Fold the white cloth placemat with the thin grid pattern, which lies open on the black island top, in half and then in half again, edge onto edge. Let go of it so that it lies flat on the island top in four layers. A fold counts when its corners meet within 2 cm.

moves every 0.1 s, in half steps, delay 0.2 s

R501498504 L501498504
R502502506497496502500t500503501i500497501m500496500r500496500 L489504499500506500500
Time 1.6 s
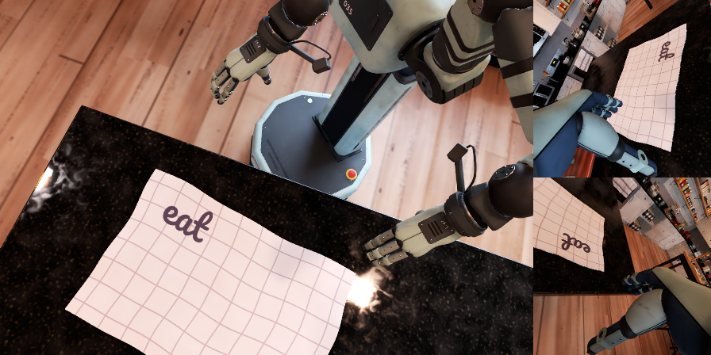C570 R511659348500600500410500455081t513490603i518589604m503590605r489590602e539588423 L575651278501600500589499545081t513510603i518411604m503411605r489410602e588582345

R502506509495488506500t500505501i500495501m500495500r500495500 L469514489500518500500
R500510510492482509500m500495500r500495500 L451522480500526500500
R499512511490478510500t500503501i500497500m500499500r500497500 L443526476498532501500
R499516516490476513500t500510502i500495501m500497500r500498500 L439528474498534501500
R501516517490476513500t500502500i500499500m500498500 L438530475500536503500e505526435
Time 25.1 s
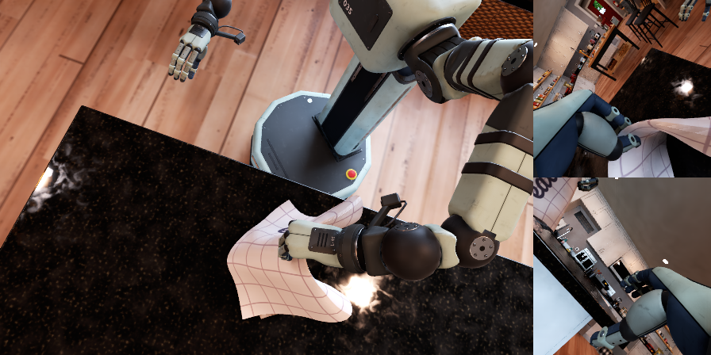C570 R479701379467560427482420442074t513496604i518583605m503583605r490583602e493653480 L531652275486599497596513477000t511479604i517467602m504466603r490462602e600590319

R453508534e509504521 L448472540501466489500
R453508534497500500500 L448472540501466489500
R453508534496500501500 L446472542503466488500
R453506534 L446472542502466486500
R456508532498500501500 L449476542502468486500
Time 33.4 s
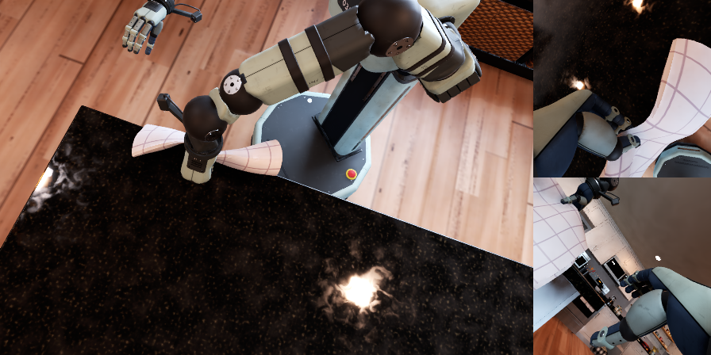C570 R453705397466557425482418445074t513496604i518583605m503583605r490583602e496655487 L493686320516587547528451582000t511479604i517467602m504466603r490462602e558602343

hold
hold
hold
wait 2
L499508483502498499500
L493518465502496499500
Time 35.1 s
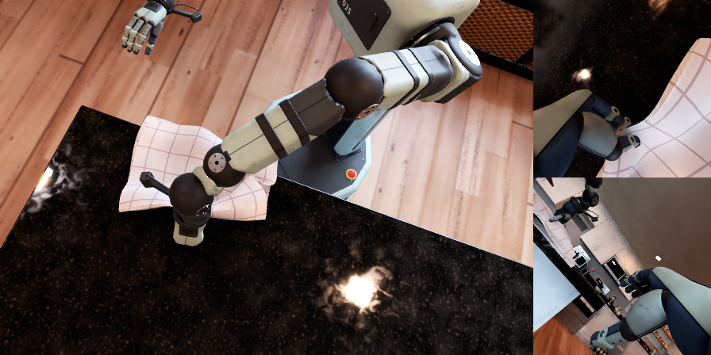C570 R453705397467557425482418445074t513496604i518583605m503583605r490583602e496655487 L489700291507587549511450586000t511479604i517466602m504466603r490462602e551621328

L543508438498472501500
L553504444500472500500
L562502449501472502500
L567500456501470502500
L568500460500470500500
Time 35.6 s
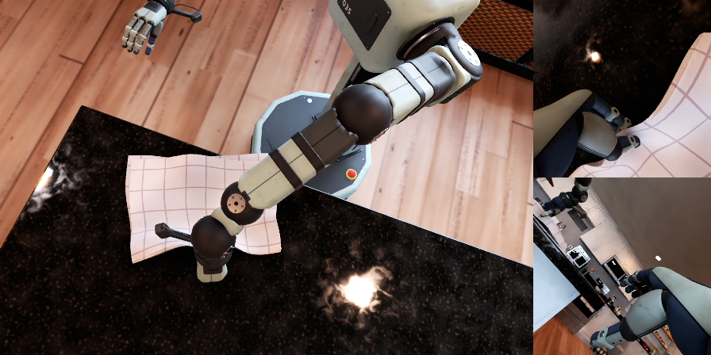C570 R453705397467557425482418445074t513496604i518583605m503583605r490583602e496655487 L499702275495587549490450586000t511479604i517467602m504466603r490462602e555624319

L568500460499472498500
L569500464500474500500
L571500468500474500500
L575498472500474500500
L574498478500476500500
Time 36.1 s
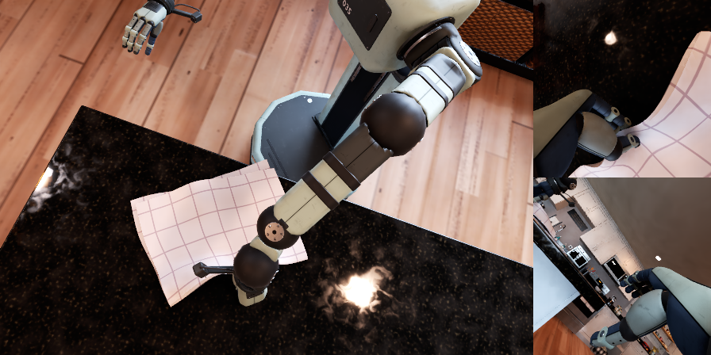C570 R453705397467557425482418445074t513496604i518583605m503583605r490583602e496655487 L516702264481587546468450581000t510479604i517467602m504466603r490462602e564618313

L571498480500478500500
L567498481500480500500
L556498484500482500500
L546500487499486498500
L528500494499492498500
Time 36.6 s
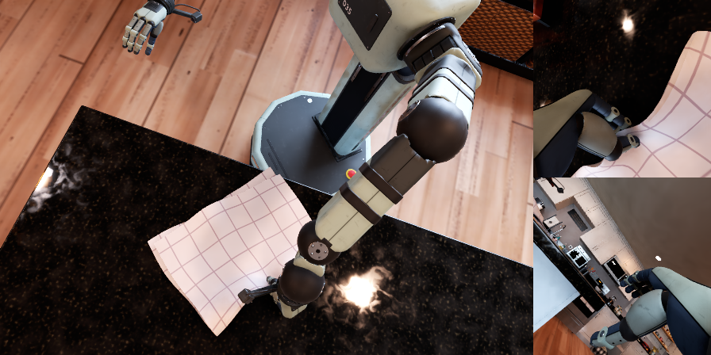C570 R453705397466557425482418445074t513496604i518583605m503583605r490583602e496655487 L534702259472587542452450572000t510479604i517466602m504465604r490462602e575612308

hold
hold
L501498502500500500500
hold
hold
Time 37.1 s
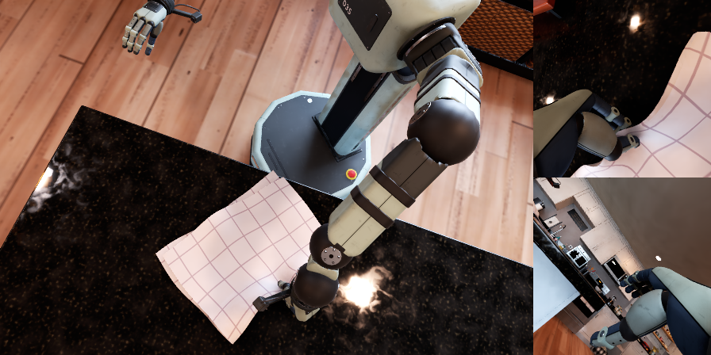C570 R453705396467557425482418445074t513496604i518583605m503583605r490583602e496655487 L538703257471587540448451570000t510479604i517466602m504465604r490462602e578610307

L501498502
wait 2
Lt505472490i498510494m501502498r499496501
L503498500t503494501i501485505m499480505r498480504
L504496499t502521502i502457505m499460505r498458502
L506494498496500498500t502532500i501450501m499453501r498456499
L508490497495500496500t501532498i499461497m499467498r501472497
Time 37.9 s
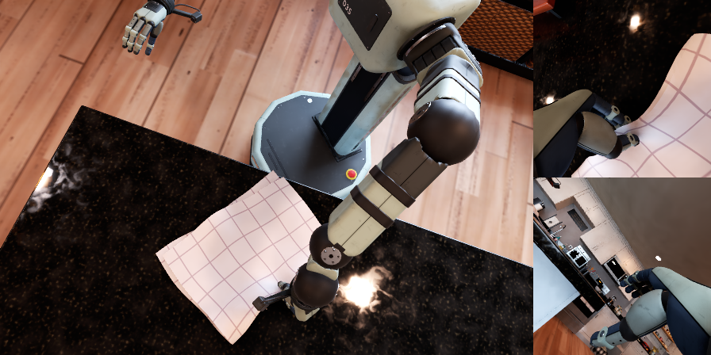C570 R453705396466557425482418445074t513496604i518583605m503583605r490583602e496655487 L538702257471587540448451570006t511475604i518459605m505455607r488450605e578610307

L512496493494500495500t501519497i499472494m500477497r502481497
L515496486492498493500t500508498i499481494m499480496r502486496
R502498496500500500500 L517488482490498490500i499486494m499482495r502493498
L517474482486500488500i500498499m499485496r501498499
L515460486482500486500i500503501m500499499
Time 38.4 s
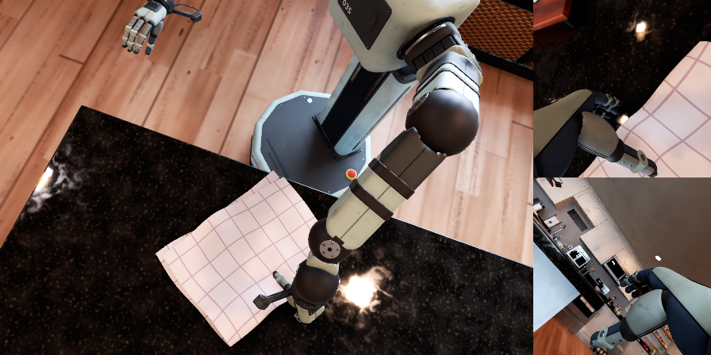C570 R453705397467557425482418445074t513496604i518583605m503583605r490583602e496655487 L540699255474590534446457573081t513511603i518407603m503411605r489409602e577609309

L506448498478500484500i501504502m500506502r500502500
R502498503 L497444510474500482500m500508503
L489454519472500481500
L486468521474500480500
L489484516478500482500
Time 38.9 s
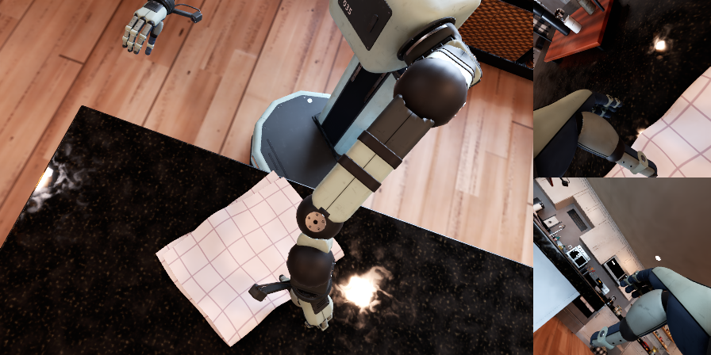C570 R453705397466557425482418446074t513496604i518583605m503583605r490583602e496655487 L542688253488598516442480579081t512511603i518411604m503409605r490410602e571604318

L496494508481508485500e462510539
L501500502487542493500e496484528
L504498499494580499500
L506496501498600501500
L506498501501602502500
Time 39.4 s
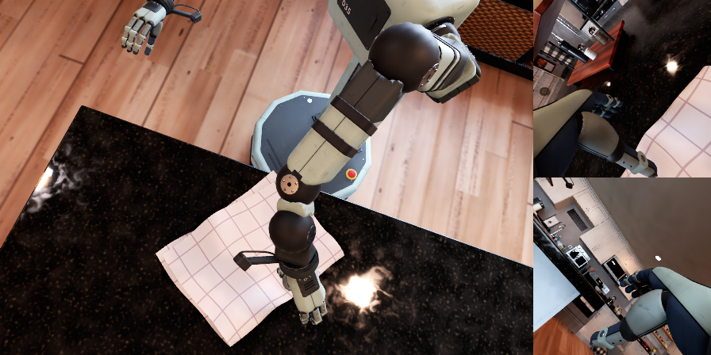C570 R453705397467557425482418446074t513496604i518583605m503583605r490583602e496655487 L540685255501600499457501590081t512511603i518411604m503410605r490410602e563602330

L501500502500602500500
L500500500498602501500
L502498499498602501500
L503496498500596500500
L503496498498562501500
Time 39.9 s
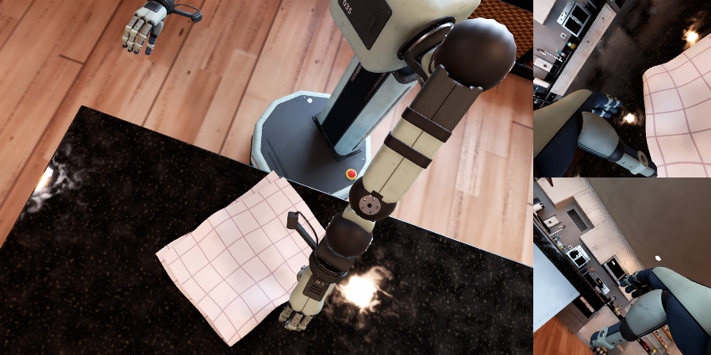C570 R453705397467557425482418446074t513496604i518583605m503583605r490583602e496655487 L540685255501600500547500588081t512511603i518411604m503410605r490410602e580592325

hold
L501500502500504500500
hold
hold
L504514515501502502500
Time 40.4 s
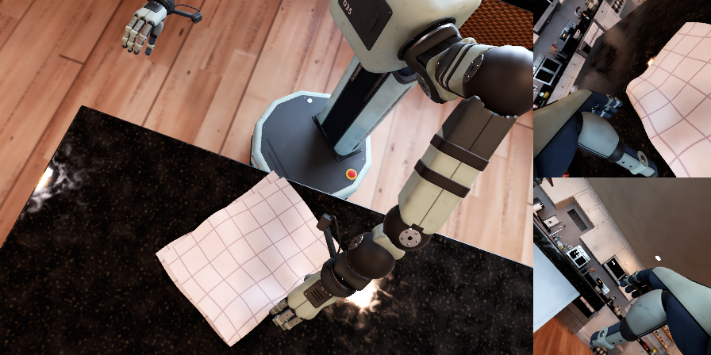C570 R453705396467557425482418445074t513496604i518583605m503583605r490583602e496655487 L540685255500600499576500565081t512511603i518411604m503410605r490410602e589593317

L505530529
L505542539500504500500
L503546540500504500500
L503548533
L503546520500502500500
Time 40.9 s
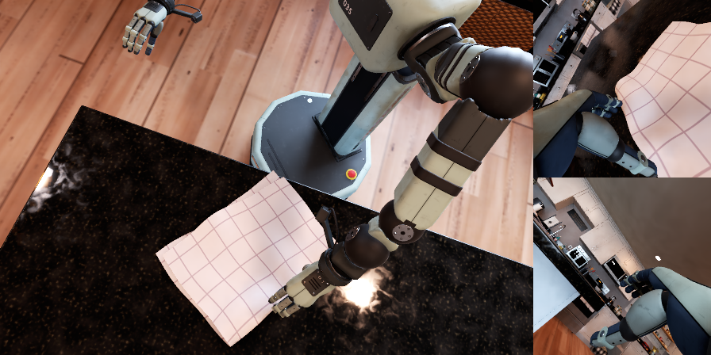C570 R454705396466557425482418445074t513496604i518583605m503583605r490583602e496655487 L541692261500600499578500563081t512511603i518411604m503410605r490410602e589594317

L503542510
L502538506
L502530503
L502520503
L502510503
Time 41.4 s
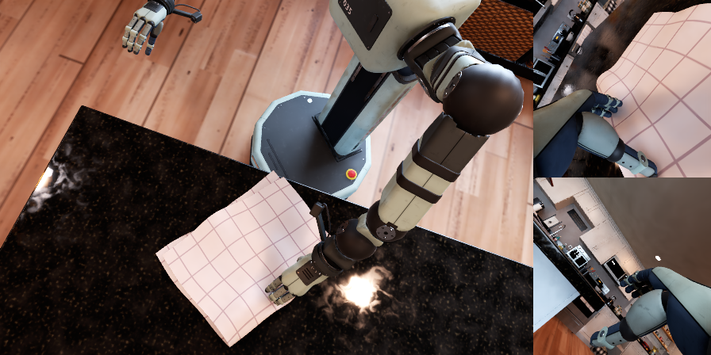C570 R453705396466557425482418445074t513496604i518583605m503583605r490583602e496655487 L541703265500600500578500562081t512511603i518411604m503410605r490410602e585598314

Lm501500500
Lt502499501m501501500
hold
L504508502t502498501m501501500
L504510502
L504512502
Lt503497501m501501501
hold
Lm502501501
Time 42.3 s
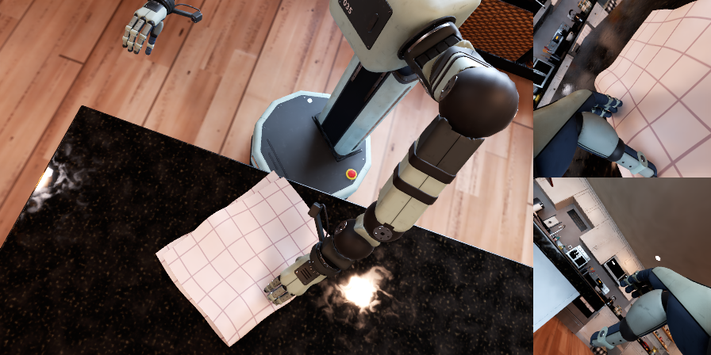C570 R454705397467557425482418446074t513496604i518583605m503583605r490583602e496655487 L541704265500600499578500562081t511512603i518411604m503410605r490410602e584600313

hold
L504512502501498502500t503496502
L504512502501490502500
L502512503501482502500m501502501
L504512505500478500500t504495502
L505512504500476500500t506495502m499502500
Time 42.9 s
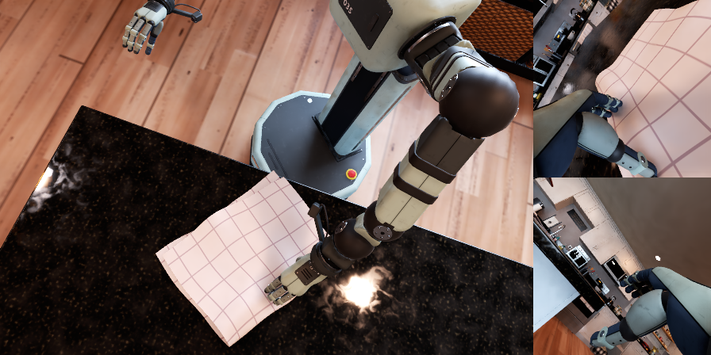C570 R454705397466557425482418446074t513496604i518583605m503583605r490583602e496655487 L541704265500600499577501564081t511512603i518411604m505410605r490410602e584600313

L506512501501476502500t507494502m498502500
L504512502503476500500m497502500
L504512502503476500500t509494502
L504514502500476500500m497502501
L504514502500474500500t508494502
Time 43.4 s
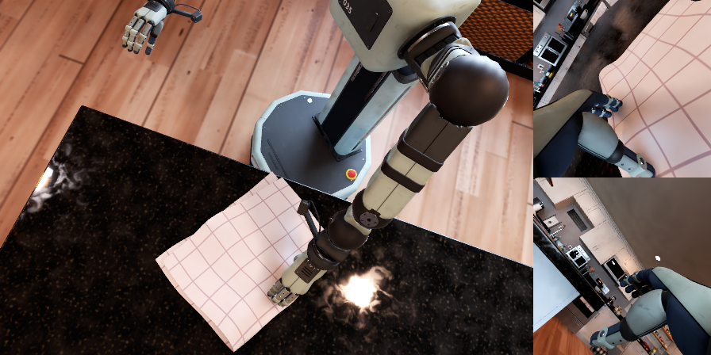C570 R454705397466557425482418446074t513496604i518583605m503583605r490583602e496655487 L541704265500600499563501578081t510512603i518411604m505410605r490410602e580599316

L504514502500474500500t508494502m497502501
L504514502501476502500t509494502
L504514502501476502500t509493502
L504514502501474502500
L503514500500476500500t508493502
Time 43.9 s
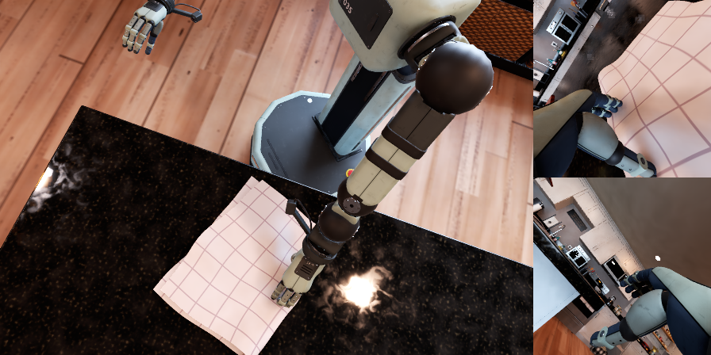C570 R453705397466557425482418446074t513496604i518583605m503583605r490583602e496655487 L541704265500600499546501589081t511511603i518411604m503410605r490410602e576599320

L503514500500484500500t508493502
Lt508492502
hold
hold
R517496489 L496514508500496500500t507492502
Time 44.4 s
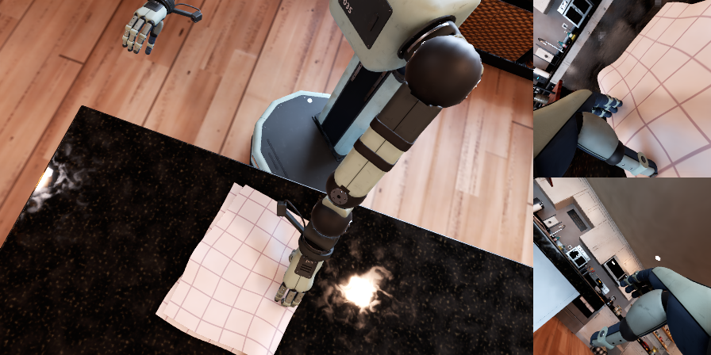C570 R453705397467557425482418446074t513496604i518583605m503583605r490583602e496655487 L541704265500600499533501594081t513510603i518411604m503410605r490410602e573599322

R534494481 L489514519500494500500t507491502
R549494475 L481514528500494500500t507492502m500503501
R556492474 L476514534500494500500t506494501
R565490470 L471514538500494500500t506496501
R571490465 L469514542500494500500t506498500m502503501
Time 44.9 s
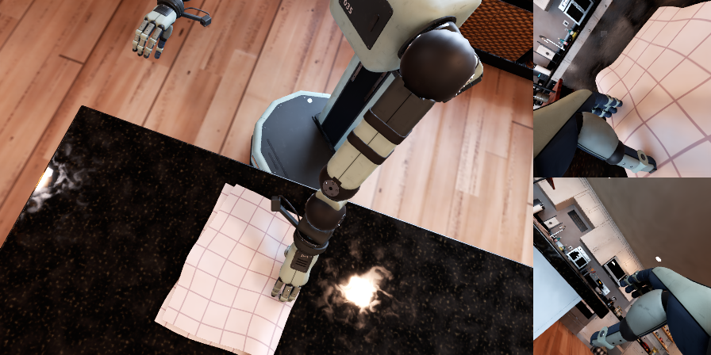C570 R461704393466557425482418446074t513496604i518583605m503583605r490583602e496654487 L538704268500600499530501595081t514507604i518411604m501410605r490410602e571599325

R575490462e497510492 L467514546500494500500t505500499
R575488462e495512486 L468514547500494500500t505501499
R575488462 L468514553501494502500t503501499
R575490460 L467514559501494502500m502504501
R571492460 L471514560t501500500m502505501
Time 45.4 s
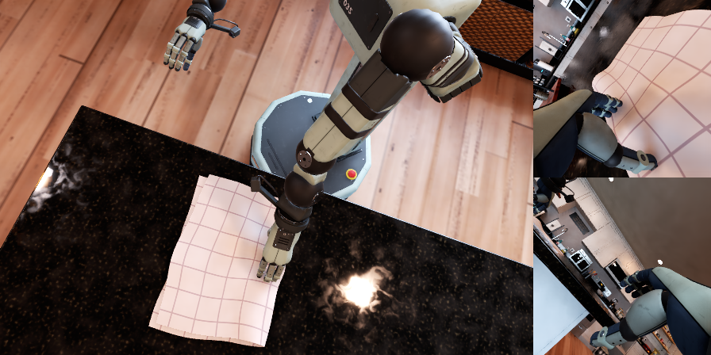C570 R479701384466557425482418446074t513496604i518583605m503583605r490583602e495655485 L530704278500600499525501597081t517507603i518411604m502409605r490410602e565599332

R564492465 L474514558502496499500
R557492469 L476514554502496499500t501500500m502506501
R552492472 L478514550t500500499m502506501
R544494476 L483514543502498499500t501500500m502506501
R535496480 L487514535t501500501m502506501
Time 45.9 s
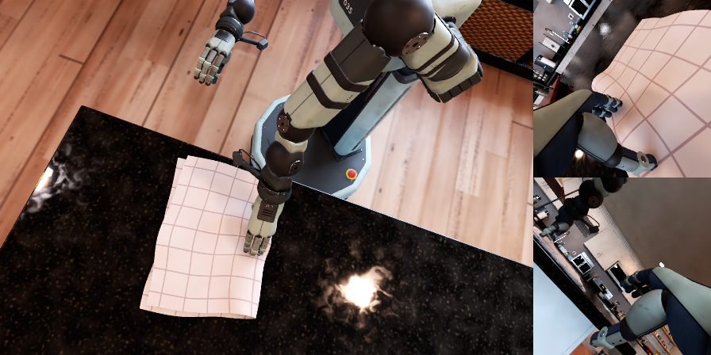C570 R496699375466557425482418446074t513496604i518583605m503583605r490583602e493661476 L522704291500600498521502598081t516506603i518411604m503409605r490410602e560600342

R520498487 L493512523t502499501
L497514512503500500500t501499501m501507501
R502498499 L501514507
hold
L501514507t502500500
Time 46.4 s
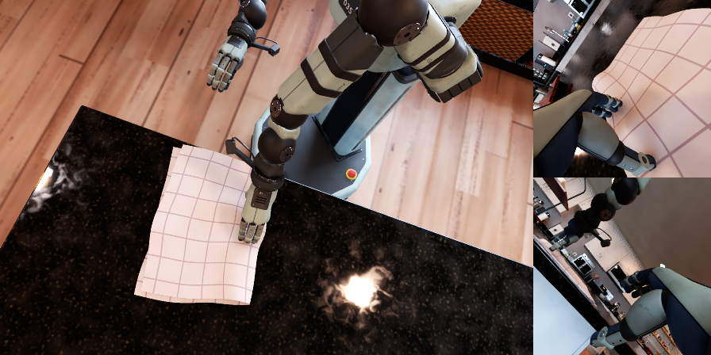C570 R502698372466557425482418446074t513496604i518583605m503583605r490583602e492665470 L520704296500600499520501598081t515506603i518411604m504410605r490410602e558600346

Lm500506501
hold
hold
Lm500506502
hold
hold
L502514506502500499500t501499500
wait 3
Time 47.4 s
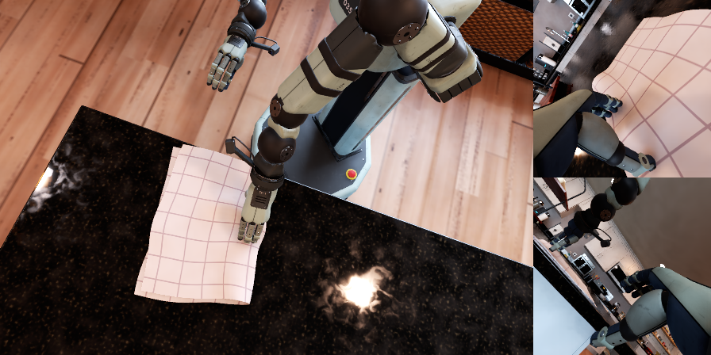C570 R502698372466557425482418446074t513496604i518583605m503583605r490583602e492665470 L519704297500600498520502598081t514506603i518411604m503410605r490410602e558600346

Lm501507501
hold
hold
Lm500508502
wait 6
Lm501508501
hold
hold
hold
Lt501499501
hold
Lt500499501
Lt500499500
hold
hold
hold
Lm500508502
hold
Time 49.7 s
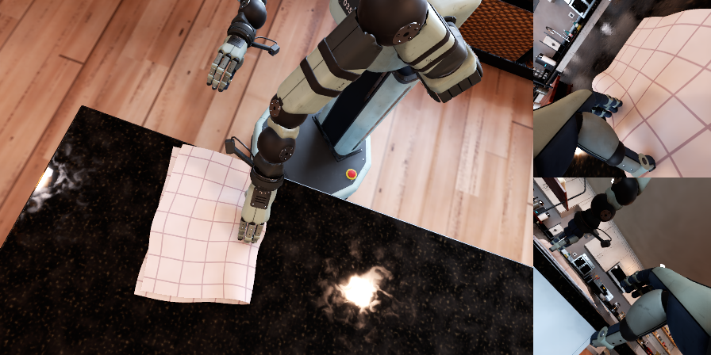C570 R502698372466557425482418446074t513496604i518583605m503583605r490583602e492665470 L519704296500600498520502598081t514506603i518411604m503410605r490410602e558600346

hold
hold
hold
hold
Lm501508502
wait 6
Lm501508501
hold
hold
Lm501507501
hold
hold
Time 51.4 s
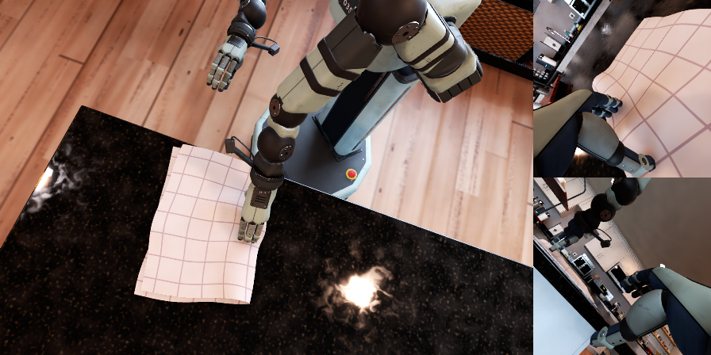C570 R502698372466557425482418446074t513496604i518583605m503583605r490583602e492665470 L519704296500600498520502598081t514506603i518411604m503410605r490410602e558600347

Lt500499500
hold
hold
hold
Lt499499501
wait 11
Lm500507502
hold
hold
hold
hold
Lm501507501
hold
hold
L504514505
hold
hold
hold
hold
Lm502506501
hold
hold
hold
hold
hold
hold
Lm501506501
hold
hold
Lt499499500
hold
Lm500505502
hold
hold
hold
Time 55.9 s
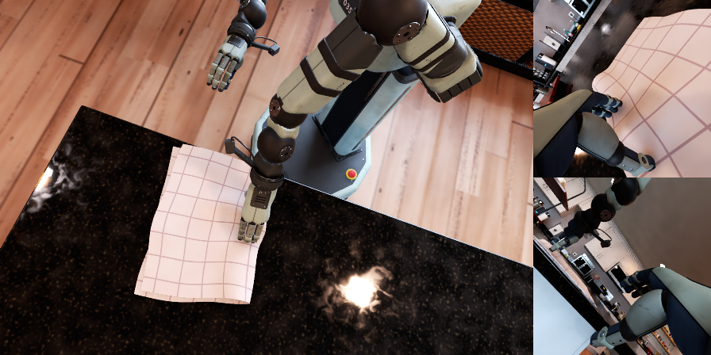C570 R502698372466557425482418446074t513496604i518583605m503583605r490583602e492665470 L519704297500600499519501598081t514506603i518411604m504410605r490410602e558600346

Lm501506501
R501496492503500498500
R500476464514500495500
R501458436527498492500
R502456425531498491500
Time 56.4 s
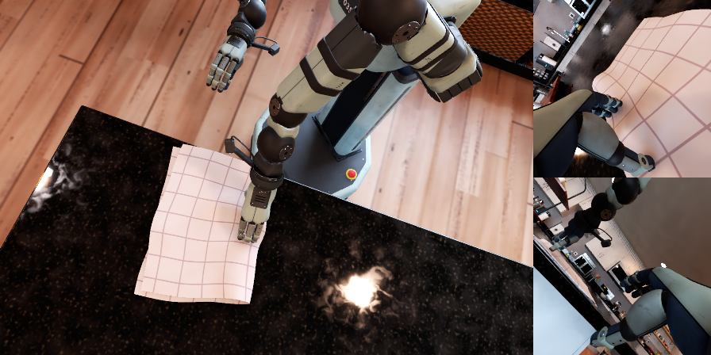C570 R502698371467559426481419444074t513496604i518583605m503583605r490583602e492664470 L519704297500600498520502598081t513506603i518411604m503410605r490410602e558600347

R499466427528500491500e499366440
R498482428527496489500e513376439
R495496428530494487500e524392430
R492510425533492484500
R495516425532492483500
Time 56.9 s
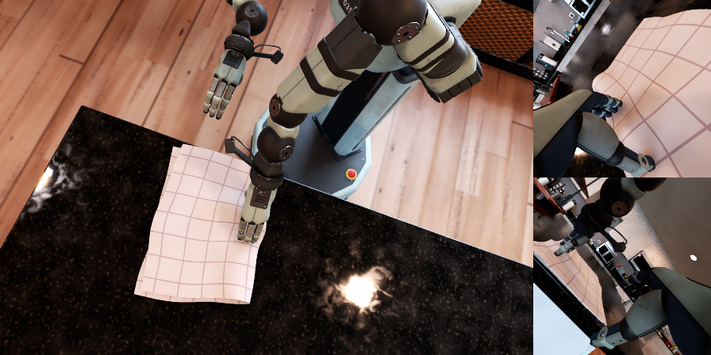C570 R501690352475578442477437425074t513496604i518583605m503583605r490583602e490635455 L519704297499600498520502598081t513506603i518411604m503410605r490410602e558600347

R496520430529494482500
R498526438525496486500
R498536451515496491500
R498546468
R498548484 Lm501505501
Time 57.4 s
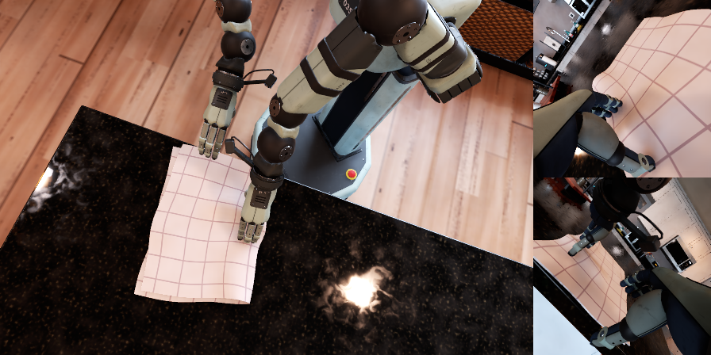C570 R500696334489592463475461411074t513496604i518583605m503583605r490583602e497623435 L519704296499600498520502598081t514506603i518411604m503411605r490410602e558600347

R498542491
R500532497
R502526499
R500514500
hold
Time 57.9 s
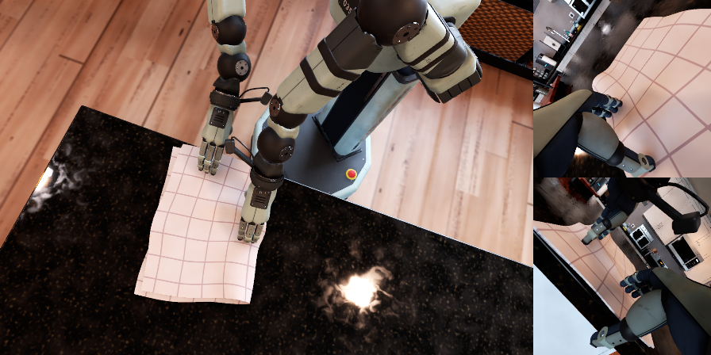C570 R500706331490593464476462411074t513496604i518583605m503583605r490583602e497631428 L519704296499600498520502598081t514506603i518411604m503411605r490410602e558600347

hold
Lm501505501
hold
R498500501
R498502501
Lt498499500
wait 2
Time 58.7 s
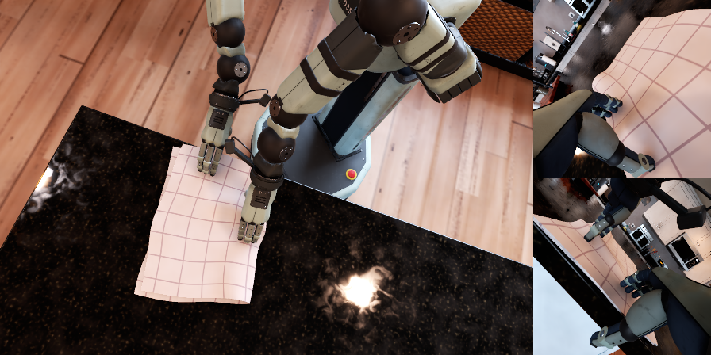C570 R499708331490593463476462411074t513496604i518583605m503583605r490583602e497632428 L519704296499600499520502598081t514506603i518411604m504410605r490410602e558600347

hold
R500502500
R500504500 Lm501505502
Ri500500501
R500504500
hold
Ri500498500m500499500
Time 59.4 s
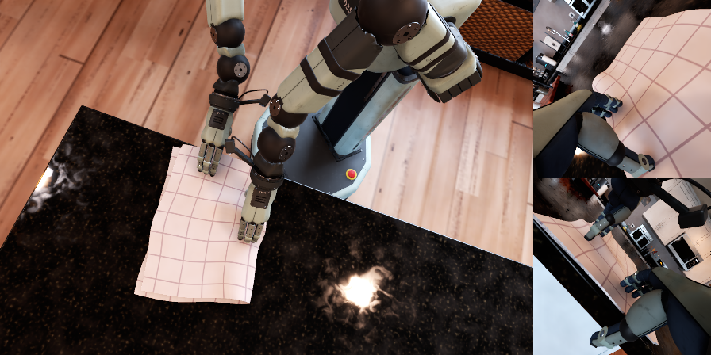C570 R499708331490592463476462411075t513496604i518584605m504583605r490583602e497632428 L519704297499600498519502598081t514506603i518411604m504410605r490410602e558600347

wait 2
Ri500498500
Rm499499501
Ri500497500
hold
Lm500506501
hold
Ri500498501
hold
R498504501
R493504501
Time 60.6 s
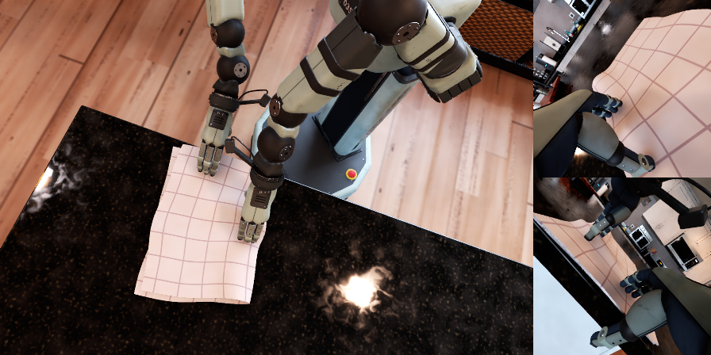C570 R499708331490592463476462411074t513496604i518582605m503583605r490583602e497632428 L519704297499600498520502598081t513506603i518411604m503410605r490410602e558600347

R486504501
R481504502
R481504502
R481504502i499499500 Lm501505501
R480504503
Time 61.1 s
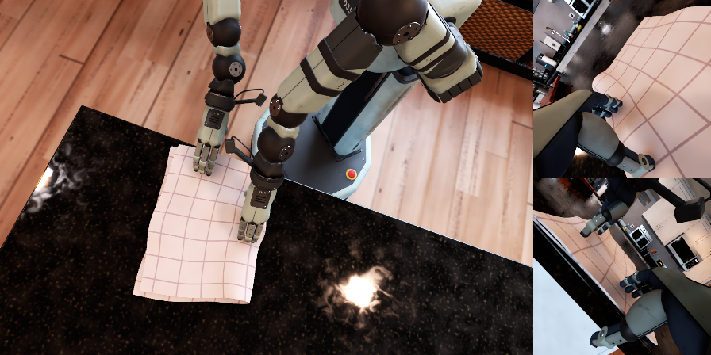C570 R497708331490592463476462411074t513496604i518582605m503583606r490583602e496633428 L519704297499600498520502598081t514506603i518411604m503410605r490410602e558600347

R480504503
R478504502
R478504502m500498500 Lt497499500
R483504501e495512504
R490504503i499499501
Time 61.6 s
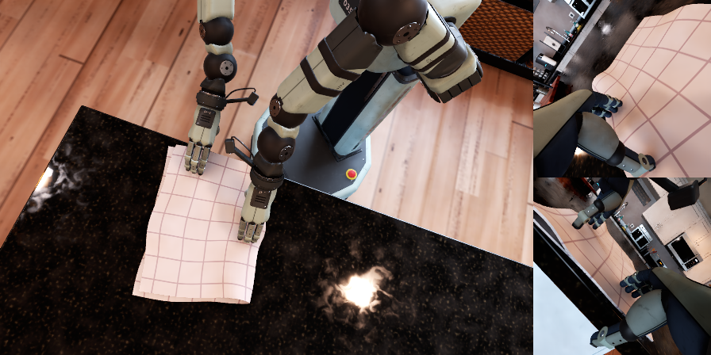C570 R492708331490592463476462411074t513496604i518582605m504583606r490583602e496633429 L519704297499600498520502598081t514506603i518411604m503410605r490410602e558600347

R494504502m498499500
hold
Ri499498500 Lt496499500m501506501
hold
hold
hold
